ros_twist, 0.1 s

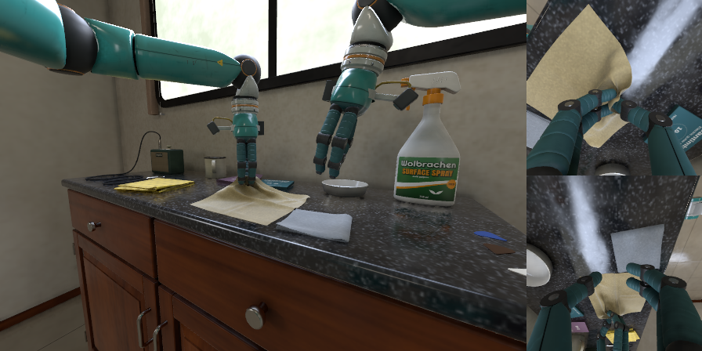R 527 142 910, 0 23 -97, -100 -1 0, 33, tips 0 -26 145, 12 25 147, -12 25 146. L 546 344 866, 1 1 -100, 75 66 2, 0, tips 0 4 141, 12 -5 144, -12 -6 144. Head 33 8. Camera 170 51 941, 83 54 -14, 55 -84 0

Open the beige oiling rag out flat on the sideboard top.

right_twist: {linear: {x: 0.000, y: 0.000, z: 0.000}, angular: {x: 0.00, y: 0.00, z: 0.00}}
right_gripper: {position: 0.034}
right_thumb: {thumb_x: 0.000, thumb_y: 0.000, thumb_z: 0.000}
right_index: {index_x: 0.000, index_y: 0.000, index_z: 0.000}
right_middle: {middle_x: 0.000, middle_y: 0.000, middle_z: 0.000}
left_twist: {linear: {x: 0.021, y: 0.011, z: 0.010}, angular: {x: 0.31, y: -0.31, z: 0.00}}
left_gripper: {position: 0.000}
left_thumb: {thumb_x: 0.000, thumb_y: 0.000, thumb_z: 0.000}
left_index: {index_x: 0.000, index_y: 0.000, index_z: 0.000}
left_middle: {middle_x: 0.000, middle_y: 0.000, middle_z: 0.000}
head: {pan: 0.00, tilt: 0.00}
